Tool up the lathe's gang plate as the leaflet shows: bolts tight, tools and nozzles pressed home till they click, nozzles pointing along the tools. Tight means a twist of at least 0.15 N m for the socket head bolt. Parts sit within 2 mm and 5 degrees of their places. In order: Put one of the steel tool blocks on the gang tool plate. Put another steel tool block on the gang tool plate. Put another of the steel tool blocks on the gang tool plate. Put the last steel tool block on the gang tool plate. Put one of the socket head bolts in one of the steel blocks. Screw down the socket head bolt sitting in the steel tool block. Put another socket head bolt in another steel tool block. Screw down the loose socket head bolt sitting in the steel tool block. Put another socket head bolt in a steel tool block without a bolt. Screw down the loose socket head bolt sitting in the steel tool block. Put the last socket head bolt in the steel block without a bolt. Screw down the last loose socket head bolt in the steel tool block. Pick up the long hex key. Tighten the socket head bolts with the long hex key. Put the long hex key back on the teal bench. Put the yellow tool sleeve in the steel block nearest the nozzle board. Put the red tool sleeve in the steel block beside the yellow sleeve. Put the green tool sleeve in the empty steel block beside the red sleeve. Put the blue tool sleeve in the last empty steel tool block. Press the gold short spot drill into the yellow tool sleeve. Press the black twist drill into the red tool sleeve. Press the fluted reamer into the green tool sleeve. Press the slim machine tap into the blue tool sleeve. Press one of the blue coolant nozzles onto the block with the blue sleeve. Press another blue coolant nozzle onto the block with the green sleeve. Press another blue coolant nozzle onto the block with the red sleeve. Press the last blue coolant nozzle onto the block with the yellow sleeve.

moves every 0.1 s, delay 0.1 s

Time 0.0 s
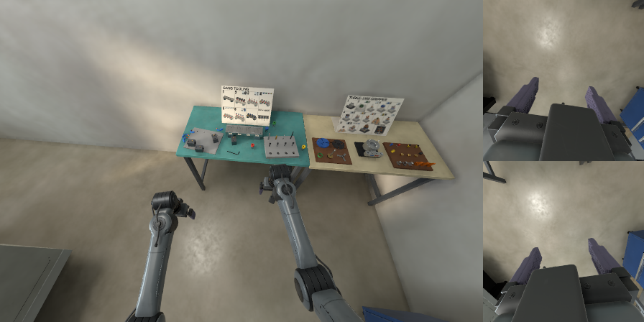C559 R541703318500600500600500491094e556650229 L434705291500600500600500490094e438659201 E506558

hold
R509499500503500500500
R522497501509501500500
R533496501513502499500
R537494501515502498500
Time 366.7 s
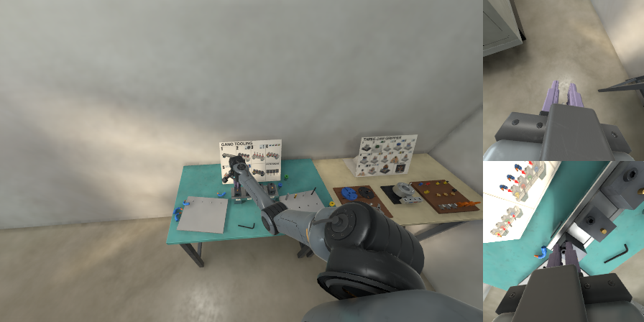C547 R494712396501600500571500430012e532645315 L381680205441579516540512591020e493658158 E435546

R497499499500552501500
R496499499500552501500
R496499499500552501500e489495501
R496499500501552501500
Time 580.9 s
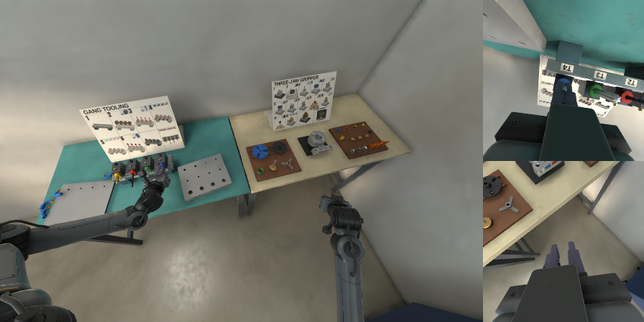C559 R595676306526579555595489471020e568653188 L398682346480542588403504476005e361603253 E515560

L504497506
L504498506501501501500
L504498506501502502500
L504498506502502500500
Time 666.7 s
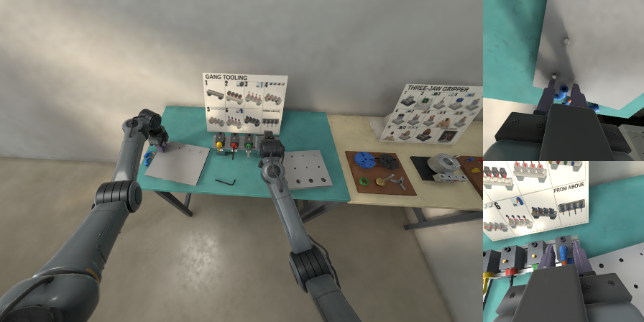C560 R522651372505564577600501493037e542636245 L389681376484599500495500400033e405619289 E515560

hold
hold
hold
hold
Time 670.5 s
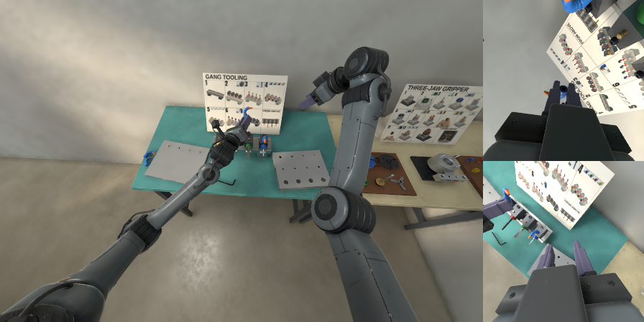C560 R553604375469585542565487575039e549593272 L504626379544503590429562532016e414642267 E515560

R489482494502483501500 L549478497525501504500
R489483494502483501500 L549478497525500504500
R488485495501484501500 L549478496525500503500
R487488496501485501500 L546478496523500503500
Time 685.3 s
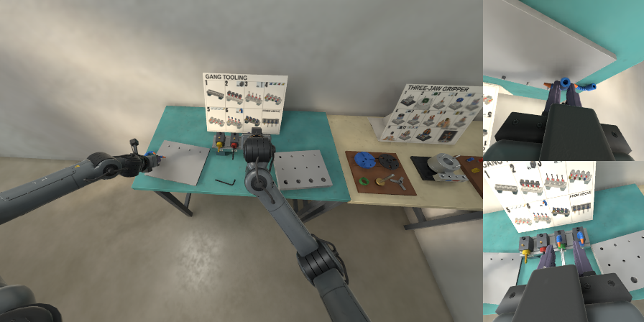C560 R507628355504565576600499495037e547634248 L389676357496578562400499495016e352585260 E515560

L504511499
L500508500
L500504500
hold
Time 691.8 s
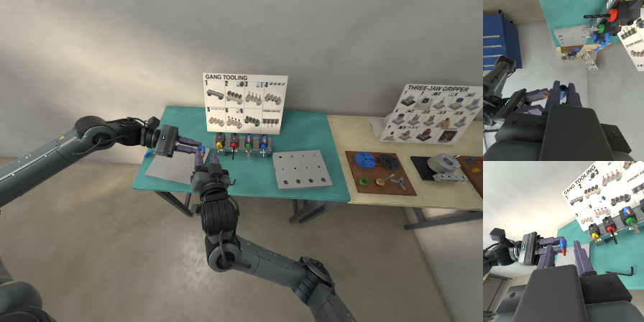C560 R465610322471525592585552513039e543642237 L459618332594535496513475596016e355582266 E515560

L502499499501501499500
hold
hold
hold
B500500504
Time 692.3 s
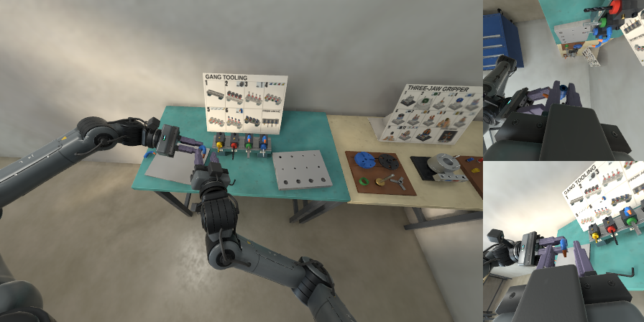C560 R465610322471525592585552513039e542642237 L460618332594533496514473595016e355582266 E515560

B500500517
B500500534
B500500549
B500500559
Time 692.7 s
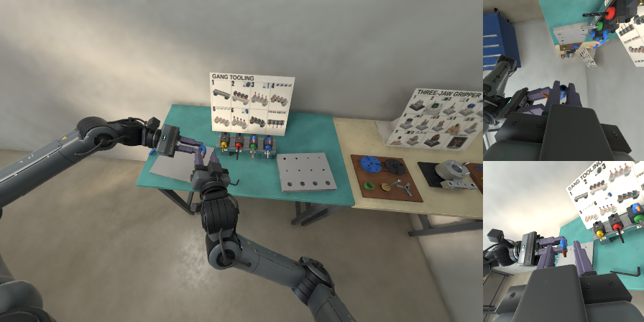C560 R463610322469525592585551514039e542643237 L458618332594534497512473595016e354582264 E515560

B500500562
B500500560
B500500553
B500500540
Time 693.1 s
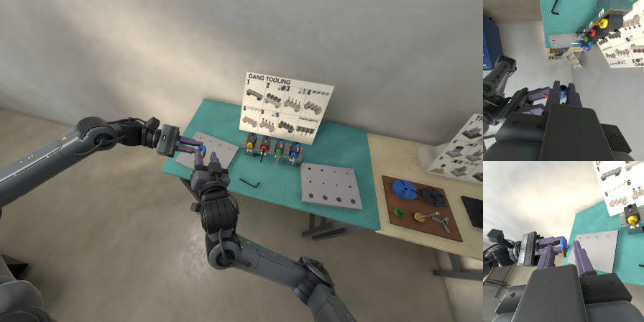C559 R465604320468525591584551516039e546636237 L460612329594534499511473596016e357576260 E515560

B500500523
hold
hold
R499501506499499501488 B500500500
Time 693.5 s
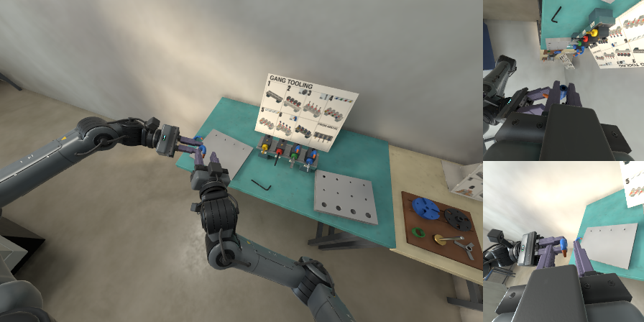C559 R470607322471525592585551513039e547639236 L465614332594534496514473595016e360579266 E515560

R497503511497499502500
R496503512497499502500
R496503511
R497503510
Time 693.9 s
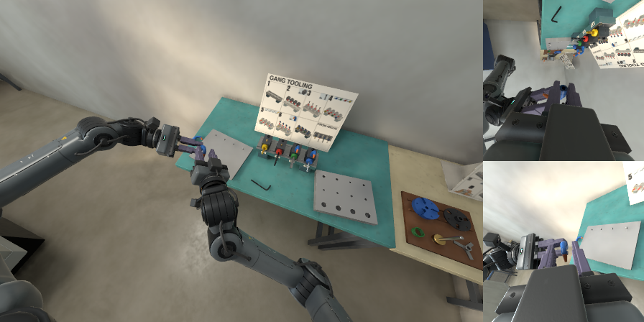C559 R469608326469528591583554512027e545640235 L465614332594534496514473595016e360579266 E515560

R498502508
R498501505
R499501502
hold
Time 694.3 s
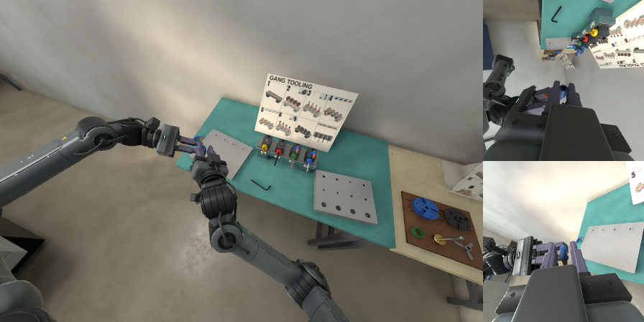C559 R468609330469528591583554512027e544640235 L465614332594534496514473595016e360579266 E515560

hold
R500500500500500500473
hold
hold
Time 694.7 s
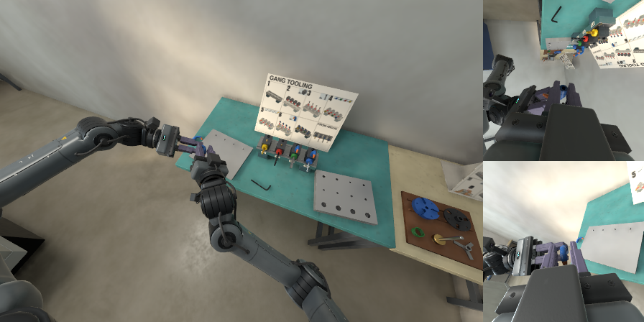C559 R467609330469528591583554512027e544640235 L465614332594534496514473595016e360579266 E515560

hold
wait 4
L500500500500500500518
hold
hold
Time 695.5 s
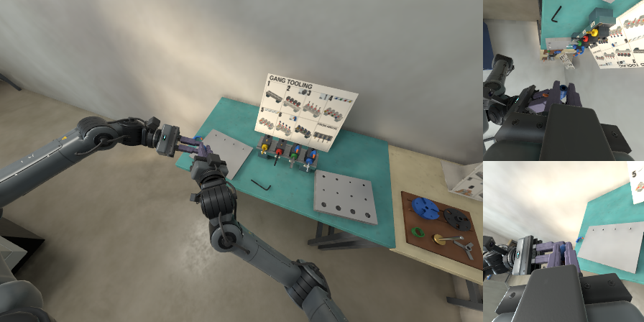C559 R467609330469528591583554512011e544640235 L465614332594534496514473595016e360579266 E515560

hold
hold
hold
hold
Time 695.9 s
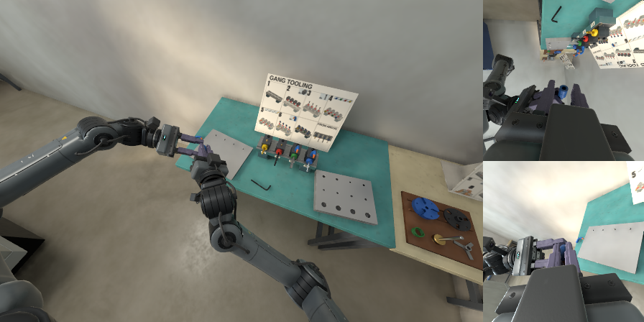C559 R468609330469528591583554512011e544640235 L465614332594534496514473595034e360579266 E515560

hold
L493498500
L482494500
L474498508498497502513
L471509521494491507500
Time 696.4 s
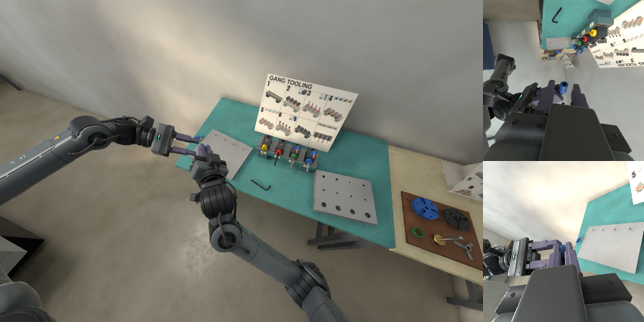C559 R467609330469528591583554512011e543640235 L460613332594534496513474596034e359578264 E515560

L475521531491487510500
L482530537489484512500
R507502503499501499500 L486535539488482514500
R518506509497503497500 L486536540489481515500
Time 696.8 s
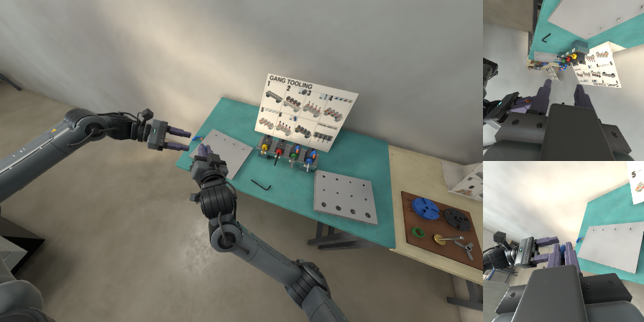C559 R468609330469528591584554512011e544640235 L450623347587549509495489599047e360578266 E515560

R531510515496504494500 L486536540489481514500
R542514519494506492500e519497506 L486536541490480513500
R547516521492507491500e520495508 L486536540491479512500
R549516522492507491500 L486535540492477512500
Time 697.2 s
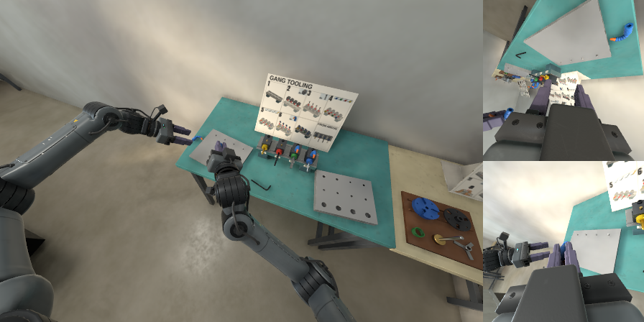C559 R483615337479537590589546501011e549639236 L443639364570567523467502595047e368582276 E515560

R549516522493507491500 L485536540493476511500
R549516521492507490500 L485535540494476511500
R549516521492507490500 L485534539494477511500
R549515522493508491500 L485533539495477510500
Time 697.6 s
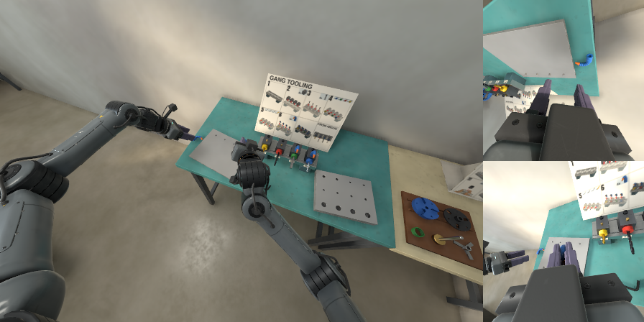C559 R505622347495550586594532487011e556637239 L436655382548581535436504577047e379586286 E515560

R549516521493508491500 L488530531496481508500
R548515521492507491500 L493524518498489505500
R549515521492507491500 L497516508499495503500
R548515520493507491500 L498509503500497502500
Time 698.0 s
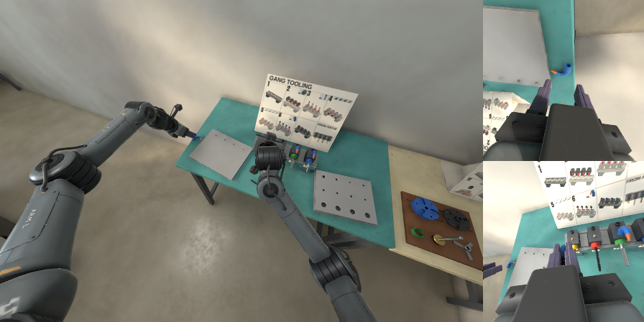C559 R527629356512559580595516473011e561634243 L432667393531586539420501561047e393589294 E515560

R545517518493507491500 L499504502
R538521516494506493500
R526522511496504495500
R511521504
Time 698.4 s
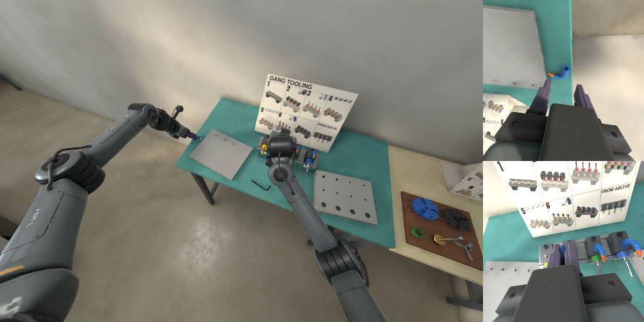C559 R545637364527564572593502463011e565629248 L432669393529587540419500559047e395590295 E515560

R502516500
R499509499
hold
hold
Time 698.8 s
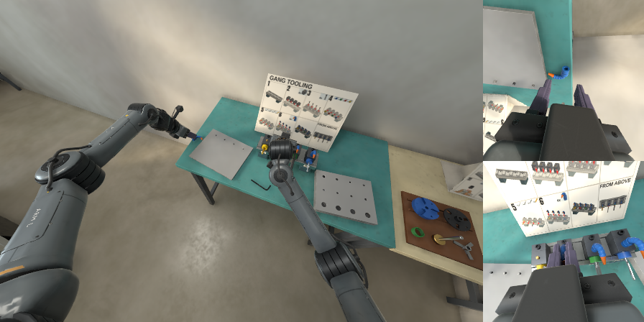C559 R547643364528564571593500463011e565630247 L432669393529587540419500559047e395590295 E515560

hold
R500500500
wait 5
L499500500
hold
hold
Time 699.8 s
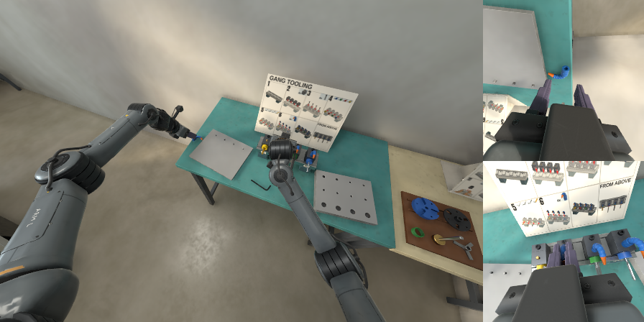C559 R547643364528564571593500463011e565630246 L431669393529587540419500559047e395590295 E515560

hold
R500501500
R500504500
R499506500500500501500
R499506499
R500505499499500501500
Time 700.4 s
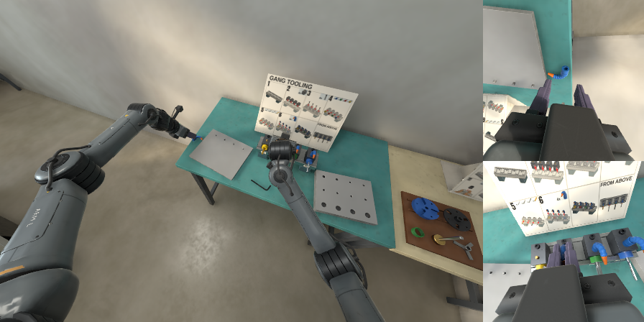C559 R546645364528565571593501463011e564631246 L431669393529587540419500559047e395590295 E515560

R500505500
R500505500500500500500
R500506500
R500507501
